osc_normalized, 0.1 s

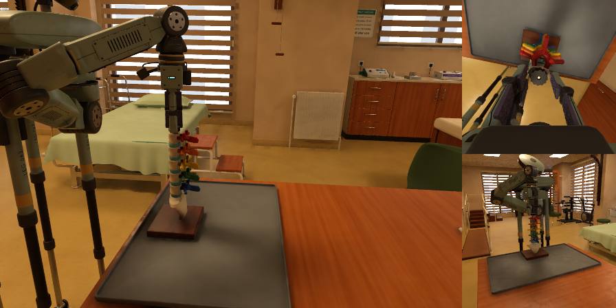R 590 -81 305, 0 0 -100, 41 -91 0, 40. Base. Camera 963 -841 501, -26 91 -32, 96 28 2

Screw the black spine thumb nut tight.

[0.000, 0.000, 0.000, 0.001, -0.001, 0.005, 0.41, 0.000, 0.000, 0.000]
